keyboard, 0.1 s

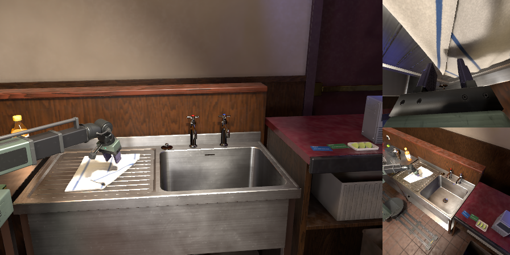R -378 611 1481, 10 94 33, -92 -4 40, 46. Base. Camera 966, 0 30 95, 100 1 0

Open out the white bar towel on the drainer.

> a9 r4 s13 i2 e3 l2
